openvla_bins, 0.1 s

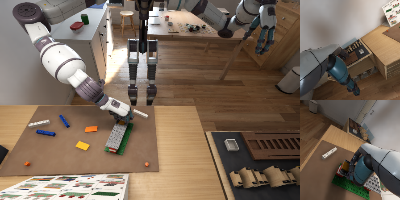R -143 110 786, 0 68 73, 97 18 -17, 0, tips 24 49 129, 28 66 131, 8 54 83. L 531 -294 757, -6 67 74, -6 -75 66, 119, tips 21 13 152, 30 -130 154, 6 -130 154. Base. Camera 748, 6 -67 -74

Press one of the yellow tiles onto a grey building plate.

128 125 124 128 128 128 0 127 127 128 128 128 128 128 129 127 128 128 128 128 128 128 255 128 128 128 128 128 128 128 128 128 128 128 128
